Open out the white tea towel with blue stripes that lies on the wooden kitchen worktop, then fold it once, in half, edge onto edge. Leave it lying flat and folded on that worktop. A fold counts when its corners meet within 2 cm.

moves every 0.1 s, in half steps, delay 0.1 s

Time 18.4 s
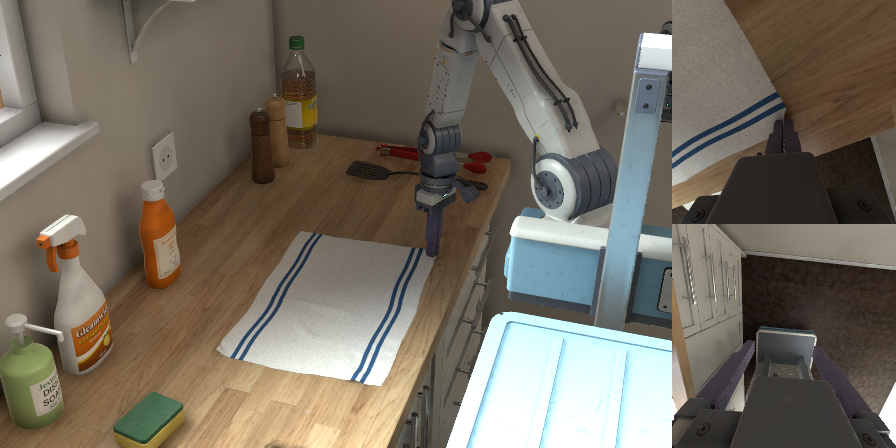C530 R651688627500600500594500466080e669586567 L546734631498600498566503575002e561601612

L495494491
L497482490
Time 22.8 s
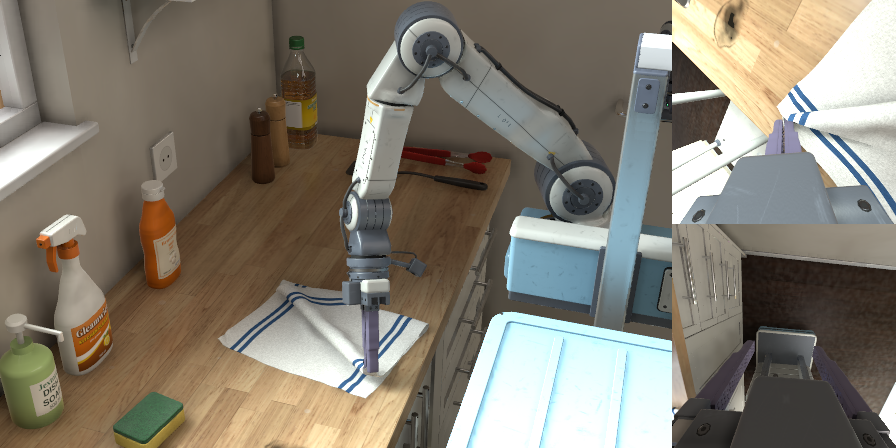C530 R651688627500600500594500466080e669586567 L511728530501587451471547583002e532603561

L490510490496506497500
hold
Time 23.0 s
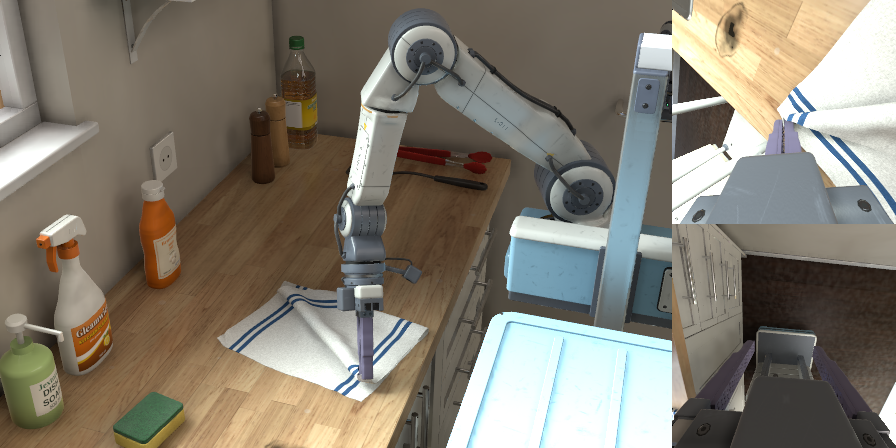C530 R651688627500600500594500466080e669586567 L510729528501586449474549583002e530604561

L500500500498500501500
hold
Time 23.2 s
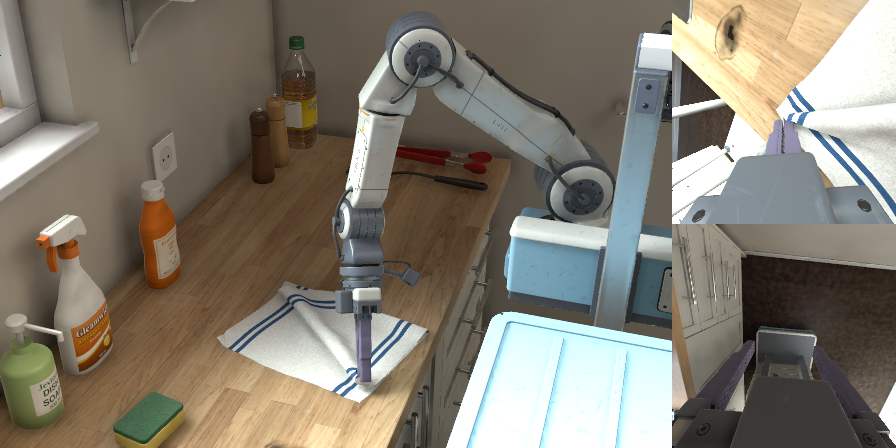C530 R651688627500600500594500466080e669586567 L509729528501586449475550583002e530604561

hold
L497508495497500499500
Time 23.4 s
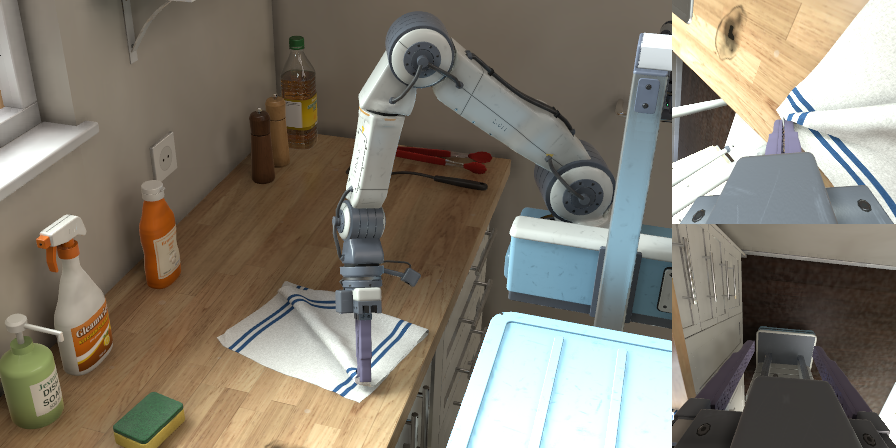C530 R651688627500600500594500466080e669586567 L510729528501586448474550583002e530605561

L492516491497500499517
L493510492497500499500
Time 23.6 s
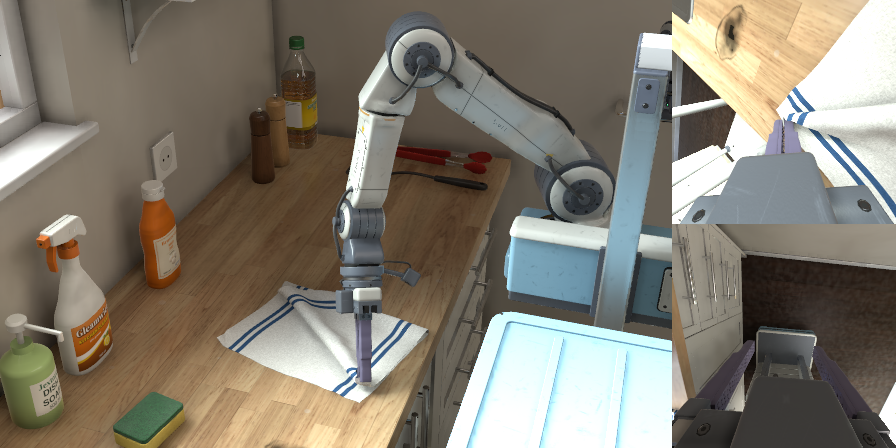C530 R651688627500600500594500466080e669586567 L509730528501585448475551582004e529606561

L495494498
L500472512
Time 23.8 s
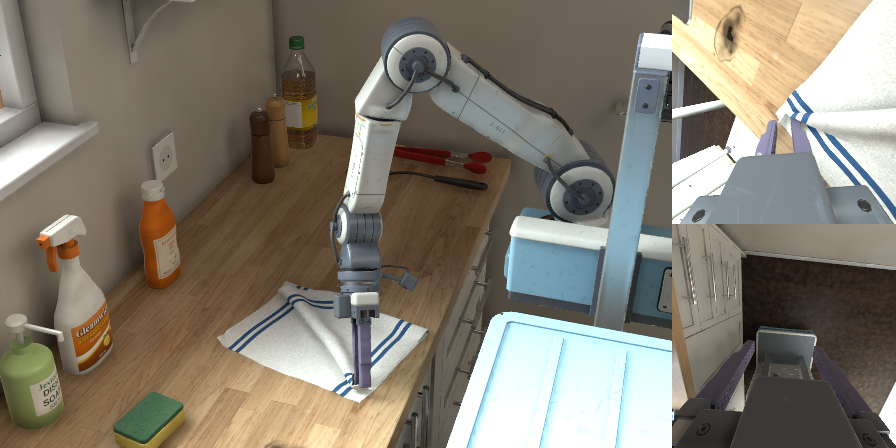C530 R651688627500600500594500466080e669586567 L509731527501585447475551582019e529606561

L500456528500504500500
L500446557507518496500
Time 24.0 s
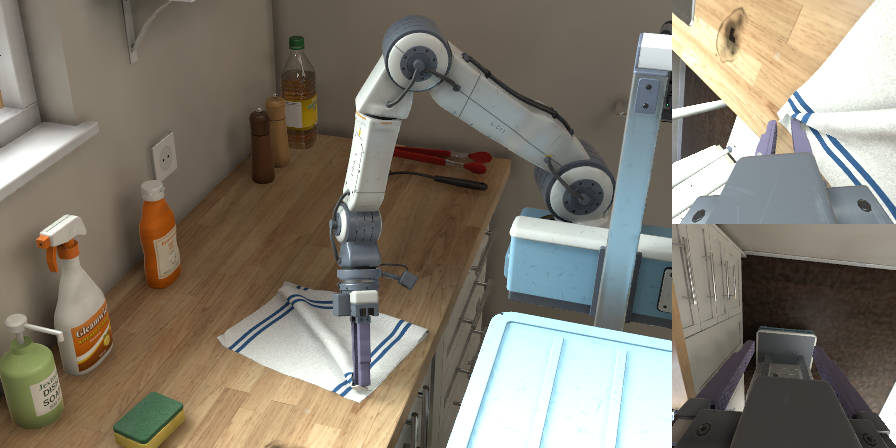C530 R651688627500600500594500466080e669586567 L508728528501585447475551582019e531604562

L500444582513534490503
L500454601522550486500
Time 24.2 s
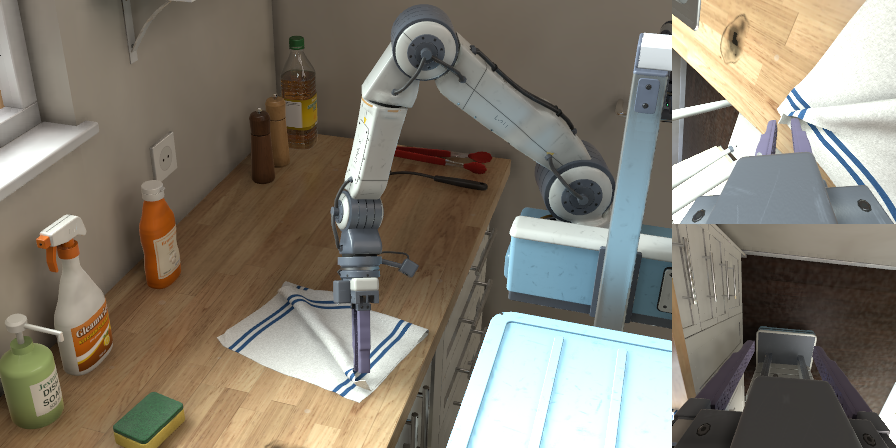C530 R651688627500600500594500466080e669586567 L508724533499586449480550584021e536599566

L499466613527560483500
L500480615529566482500
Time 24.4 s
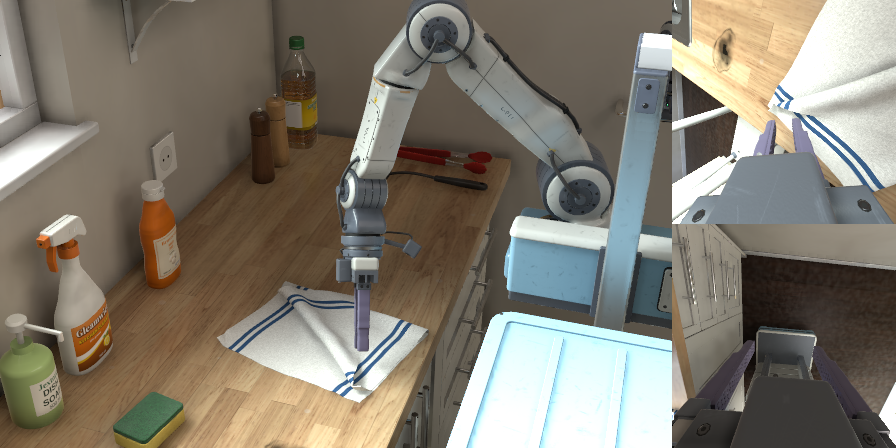C530 R651688627500600500594500466080e669586567 L509719542495589455496545589022e542594569

L498488616530568481500
L499498613530570481500
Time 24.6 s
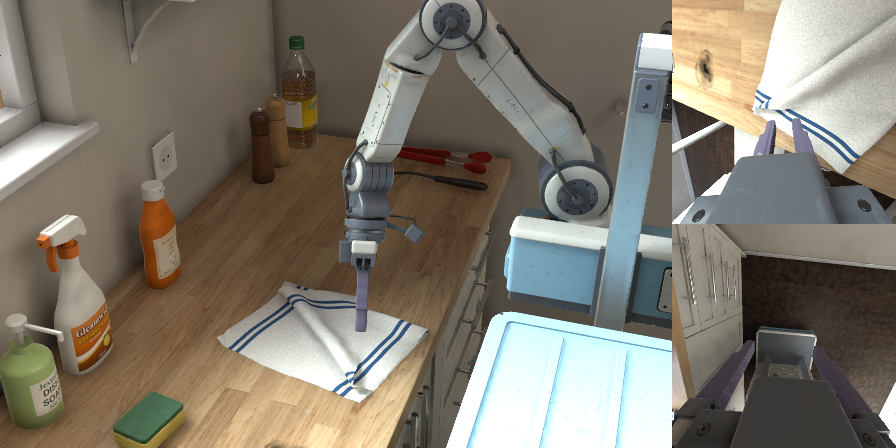C530 R651688627500600500594500466080e669586567 L509718553492593464517537591022e545592571

L499504613530570481503
L498512616530570481500
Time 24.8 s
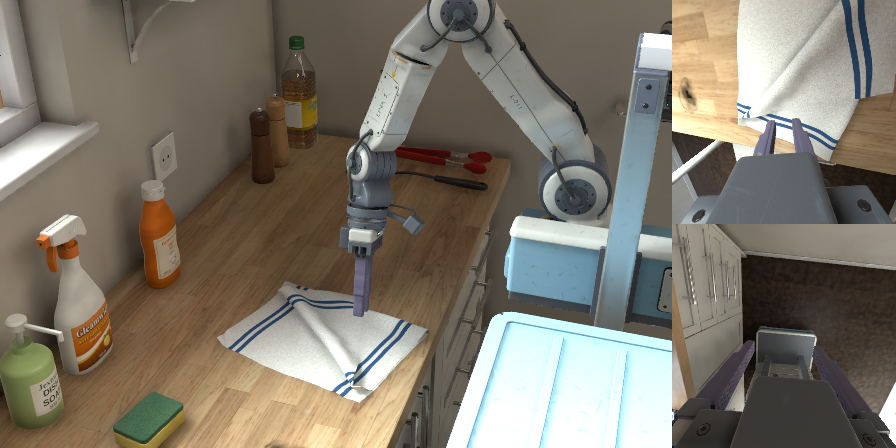C530 R651688627500600500594500466080e669586567 L509717562492596474538527588022e547591572

L499518617530568481500
L498526616529562482500
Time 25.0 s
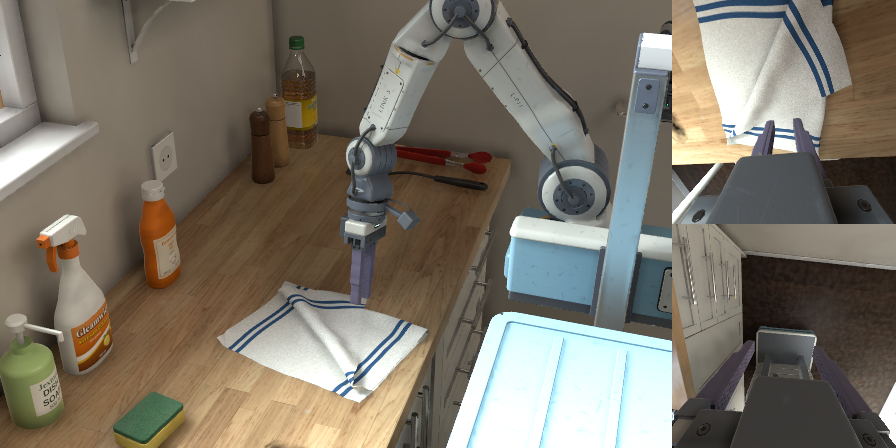C530 R651688627500600500594500466080e669586567 L509718573493598484557517580025e547591575

L500532610525554484500
L499534592517538490500
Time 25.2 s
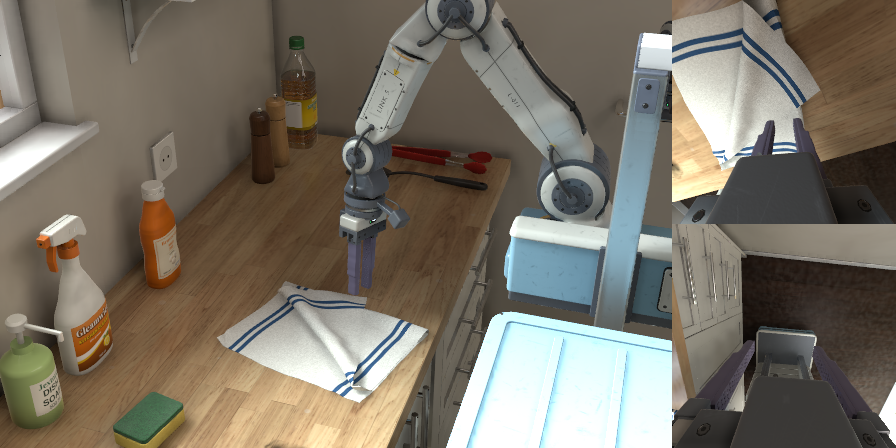C530 R651688627500600500594500466080e669586567 L509721583496600493572507569025e545594577

L499534572510524494500
L500524541
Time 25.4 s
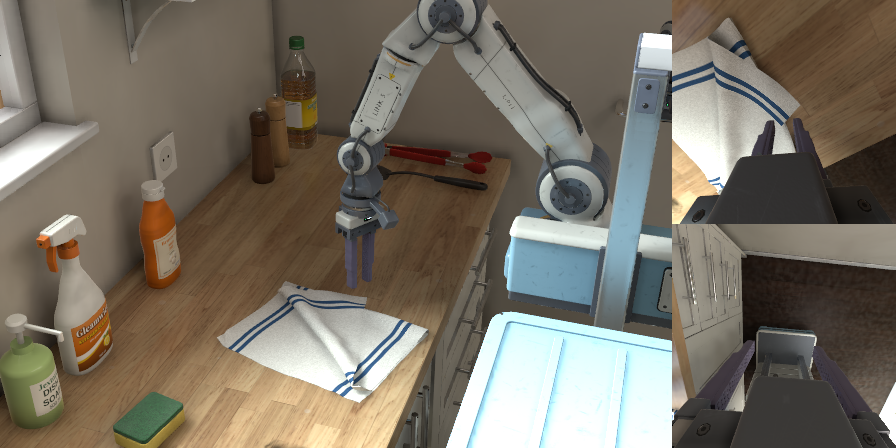C530 R651688627500600500594500466080e669586567 L509724591499600498579502561025e542596581

hold
L500504504
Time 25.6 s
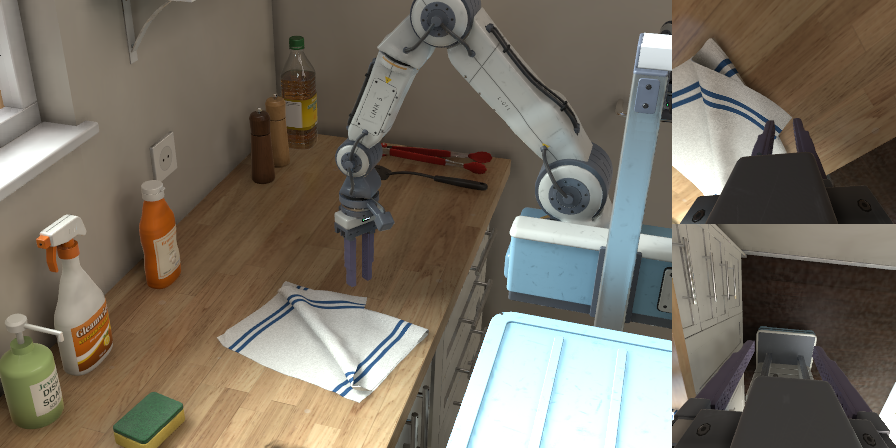C530 R651688627500600500594500466080e669586567 L509726594500600499581501558025e541597582

hold
hold
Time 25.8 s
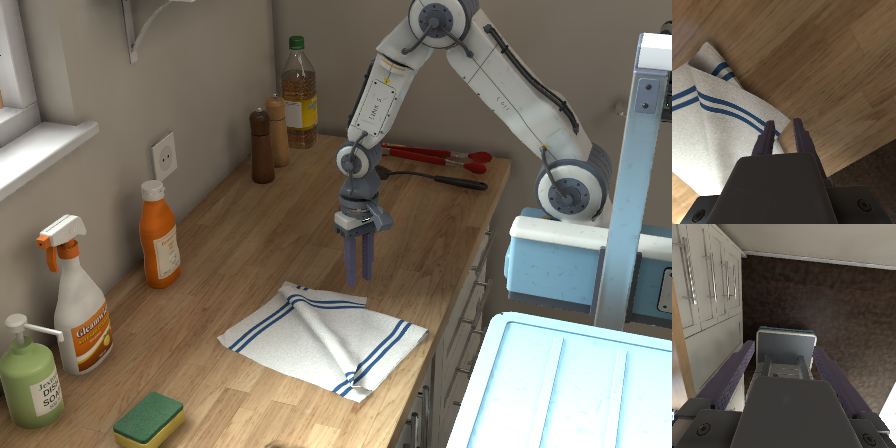C530 R651688627500600500594500466080e669586567 L509726595500600499581500558025e541597582

L508522493499502503497
L514542488497504504500
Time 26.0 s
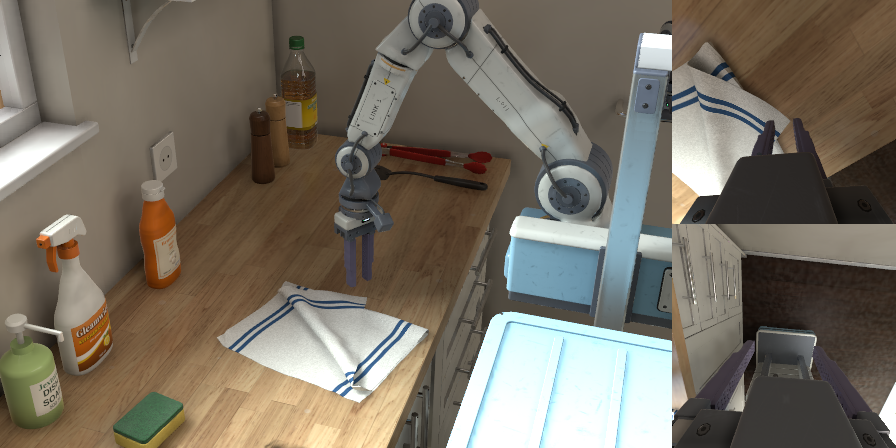C530 R651688627500600500594500466080e669586567 L509727594499600499581501558021e541598582

L515550489
L509542495
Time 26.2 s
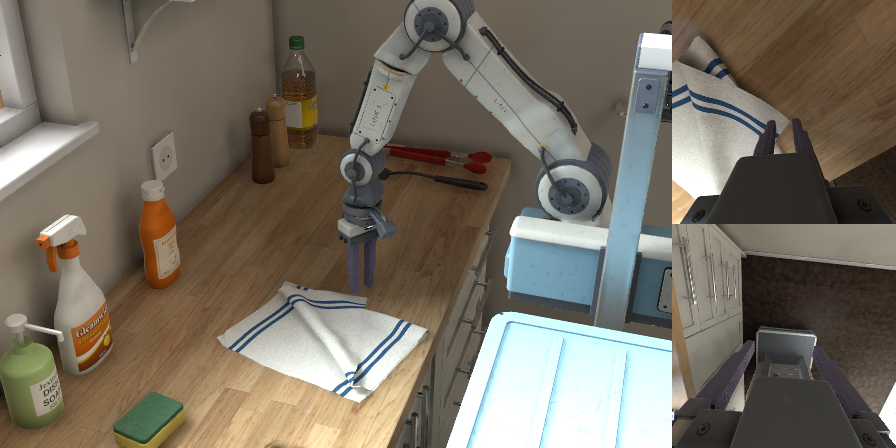C530 R651688627500600500594500466080e669586567 L511732593498600499582502557022e538600583

L503526498
L499514498501500502495
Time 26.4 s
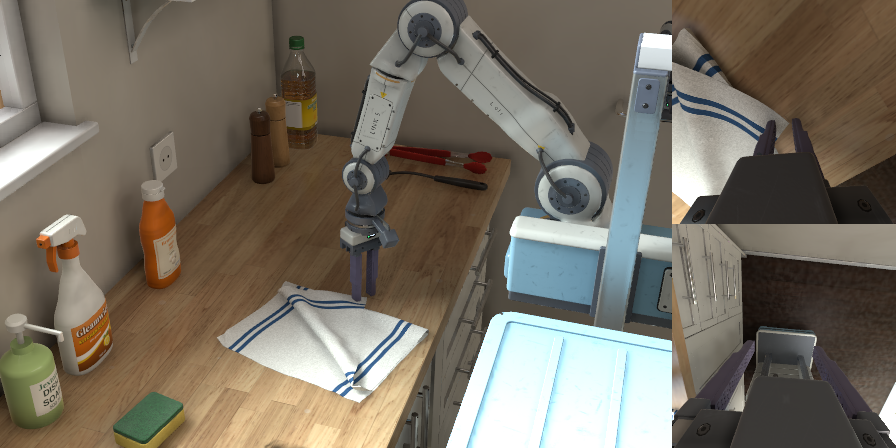C530 R651688627500600500594500466080e669586567 L511735593498600498582502557022e537602584

hold
L498504497500500500493
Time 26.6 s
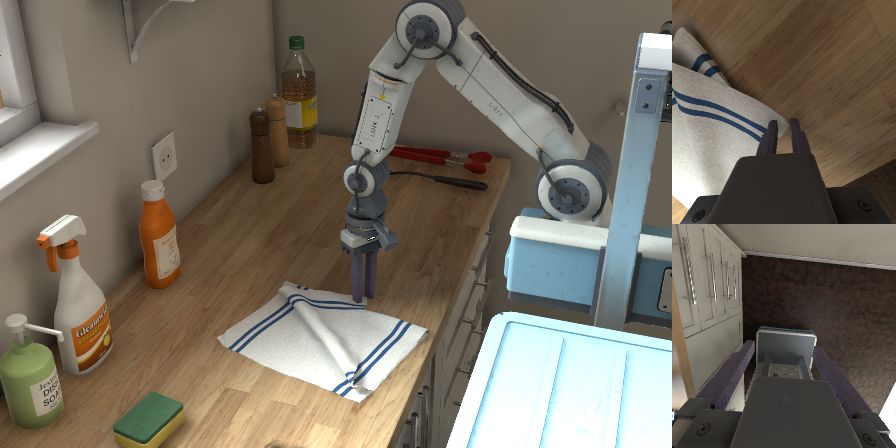C530 R651688627500600500594500466080e669586567 L511734593497600499582503557016e537602584

L495506496
L494506494499500498497
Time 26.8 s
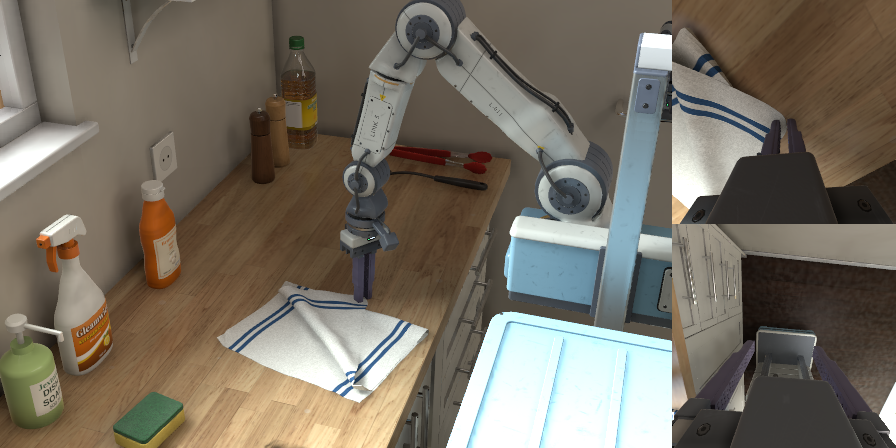C530 R651688627500600500594500466080e669586567 L511734593497600499582503557009e537602584

L494506494
L494506494500500500495
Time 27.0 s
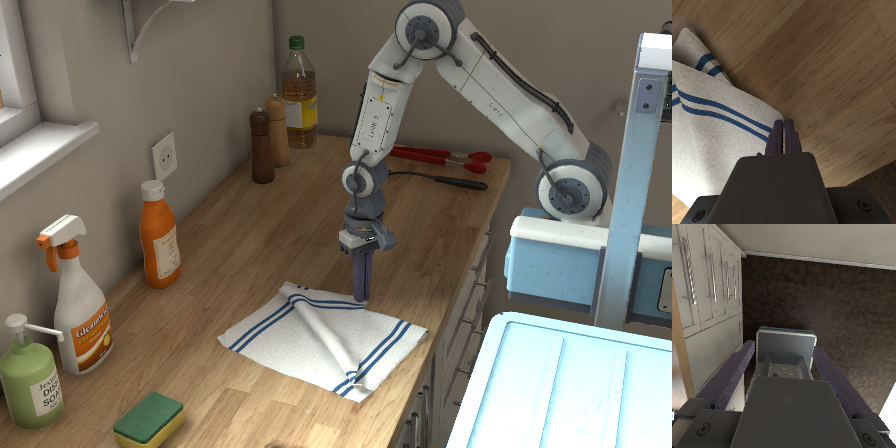C530 R651688627500600500594500466080e669586567 L510734592498600498582503557002e536602584

L494506494
L493504495
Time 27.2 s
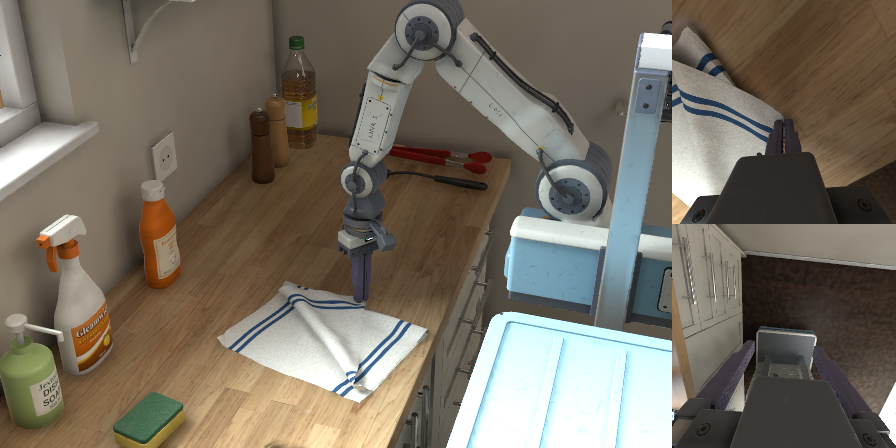C530 R651688627500600500594500466080e669586567 L509734592498600499582503557002e536602583

L493494495
L493482495
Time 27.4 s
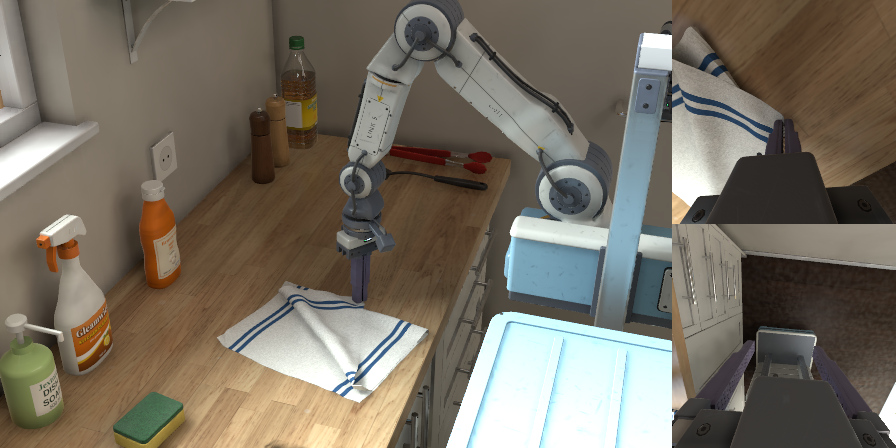C530 R651688627500600500594500466080e669586567 L509734592498600499582503557002e536602583

L489460492
L485446490
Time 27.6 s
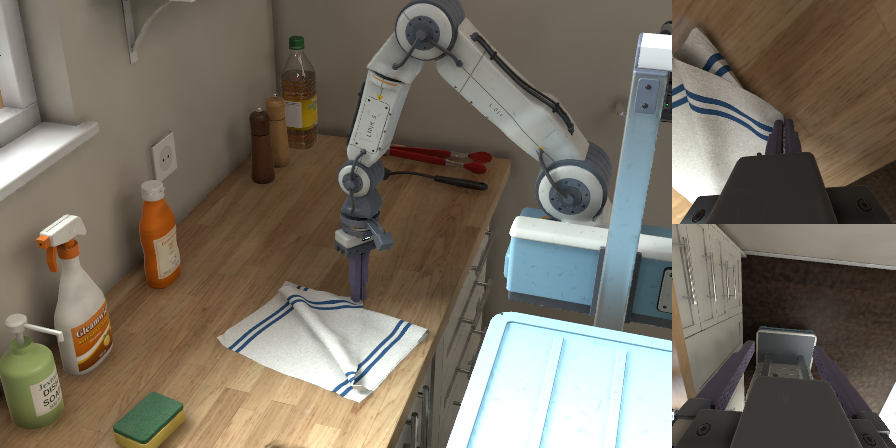C530 R651688627500600500594500466080e669586567 L508732591498600499582503557002e537601582

L486456492
hold
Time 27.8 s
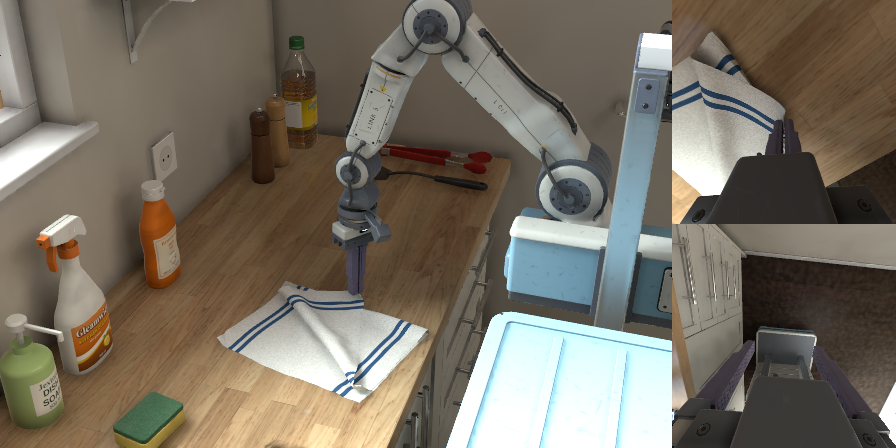C530 R651688627500600500594500466080e669586567 L507727590498600499582503557002e540598580

L497494499
hold
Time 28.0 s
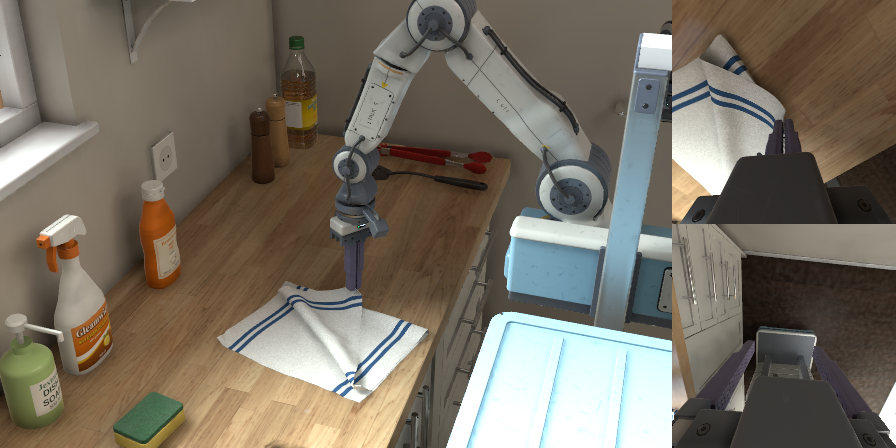C530 R651688627500600500594500466080e669586567 L506726590498600499582503557002e540598580

hold
L491472496
L481444490
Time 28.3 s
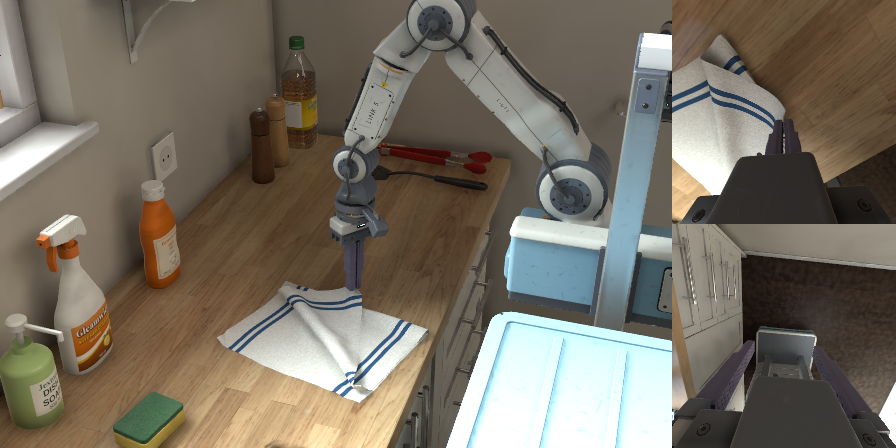C530 R651688627500600500594500466080e669586567 L506726590498600499582503557002e541597580

L459416480500502500500
L441408469499504498500
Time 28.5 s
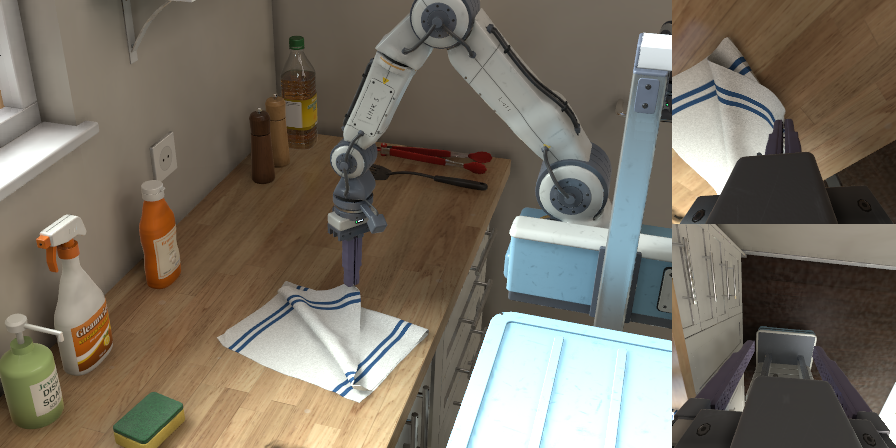C530 R651688627500600500594500466080e669586567 L504720589497600499582503557002e544594577

L419410458499510498500
L405420450499516498500
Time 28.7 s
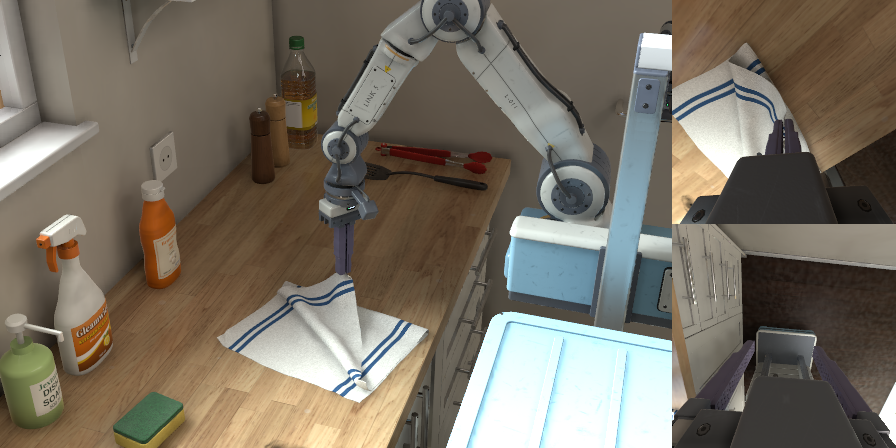C530 R651688627500600500594500466080e669586567 L499712586498600499583502556002e546592574

L392442443500520500500
L384466441502522499500
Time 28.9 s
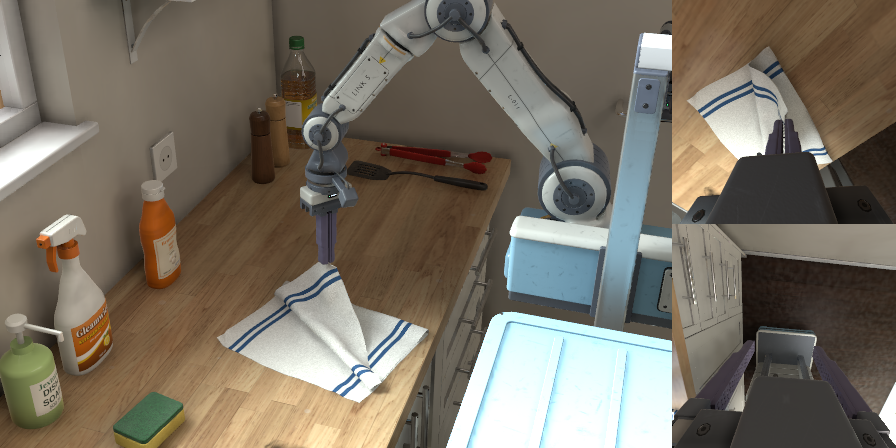C530 R651688627500600500594500466080e669586567 L490705582498600499586502551002e544593571

L381496439502522499500
L382522440500522500500
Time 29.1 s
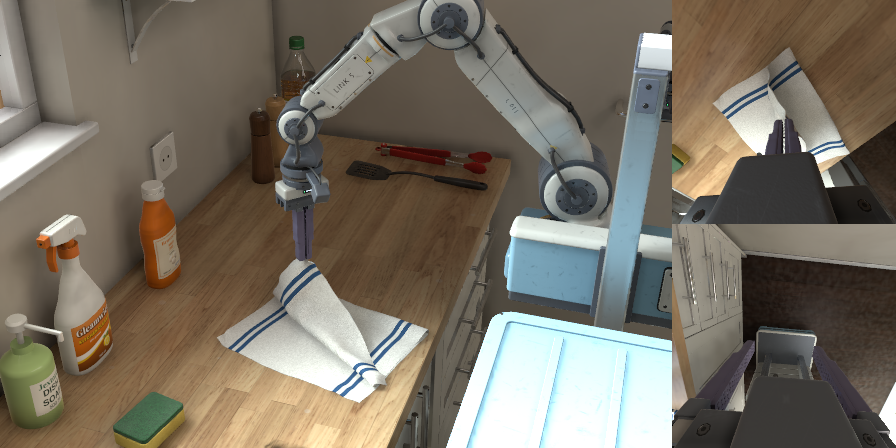C530 R651688627500600500594500466080e669586567 L480702577499600500589501545002e538598569

L390552443500522500500
L400572448500522500500
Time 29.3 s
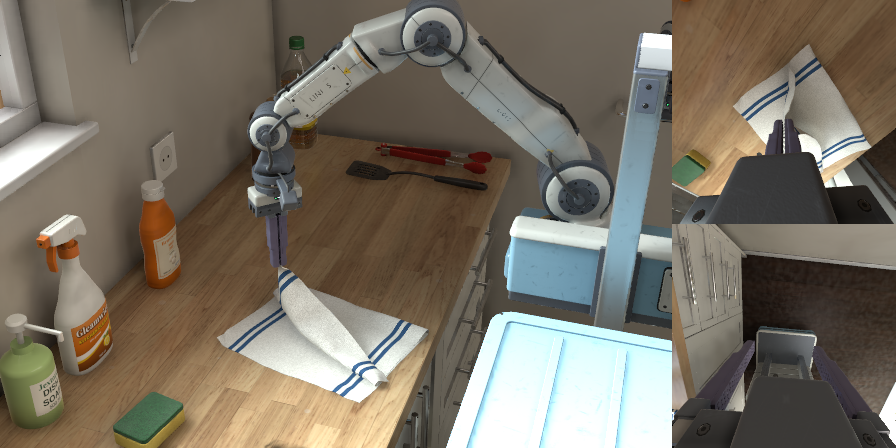C530 R651688627500600500594500466080e669586567 L469705572500600500592500539002e530605566

L414592457500522500500
L430602466500520500500
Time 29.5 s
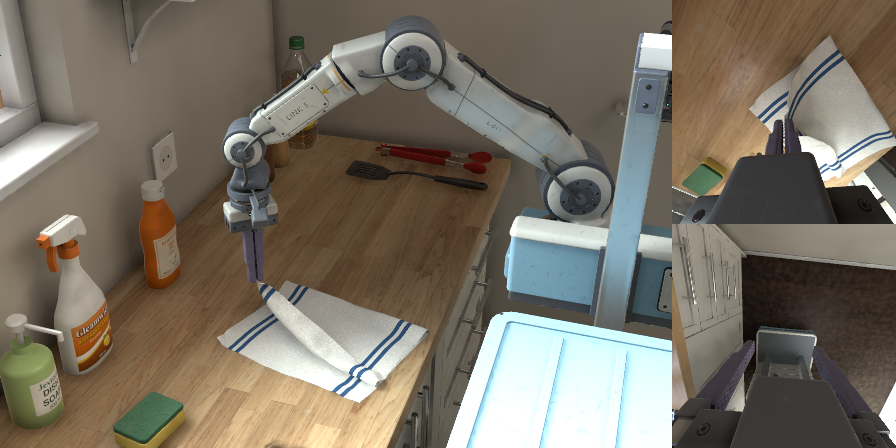C530 R651688627500600500594500466080e669586567 L460711567500600500594500533002e523615564

L450596476501514502500
L466580485499510503500
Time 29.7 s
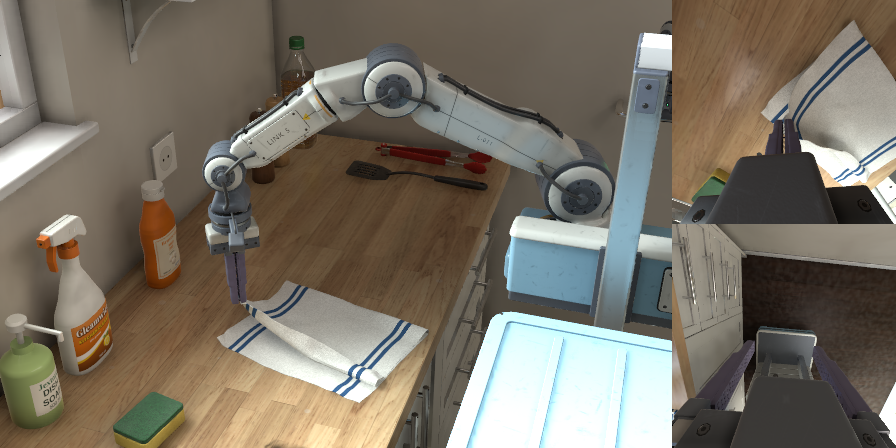C530 R651688627500600500594500466080e669586567 L454720564501600500596499527002e518624563

L482550492499506503500
hold
